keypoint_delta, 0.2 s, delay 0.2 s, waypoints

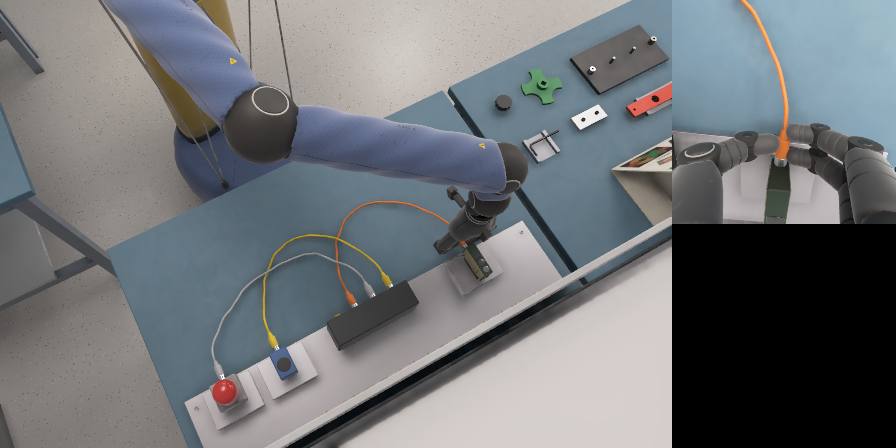R 303 1229 409, 0 100 0, 86 -1 52, 6, tips 0 -16 158, 15 11 159, -15 13 160. Camera 1274, 1 94 34, 100 -1 0

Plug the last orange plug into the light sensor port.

R501500500480499488520499511t500490500i500514500m500512500
